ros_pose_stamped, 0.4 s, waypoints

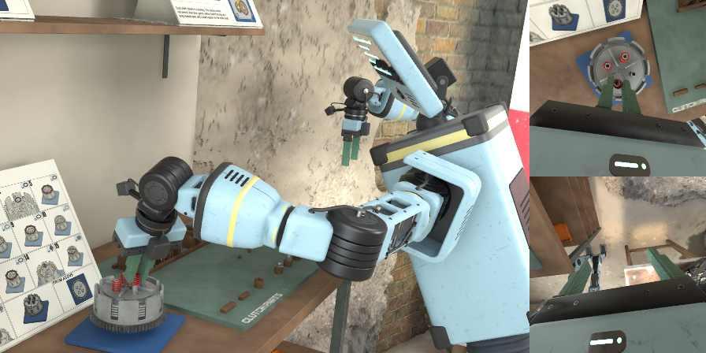R 417 -359 191, 0 0 -100, 11 -99 0, 100. L 457 625 127, 38 -19 -91, -44 -90 0, 16. Base. Camera -226 1566 602, 42 -88 -24, -89 -45 9
right_pose: {position: {x: 0.4167, y: -0.3586, z: 0.1915}, orientation: {x: -0.998, y: -0.056, z: 0.001, w: 0.002}}
right_gripper: {position: 0.1002}
left_pose: {position: {x: 0.4571, y: 0.6249, z: 0.1274}, orientation: {x: 0.950, y: -0.223, z: 0.212, w: 0.050}}
left_gripper: {position: 0.0155}
base: {forward: 0.0000, left: 0.0000, turn_left: 0.000}

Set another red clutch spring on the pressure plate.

right_pose: {position: {x: 0.4168, y: -0.3585, z: 0.1914}, orientation: {x: -0.998, y: -0.056, z: 0.001, w: 0.002}}
left_pose: {position: {x: 0.4572, y: 0.6247, z: 0.1241}, orientation: {x: 0.950, y: -0.223, z: 0.212, w: 0.050}}
left_gripper: {position: 0.0003}
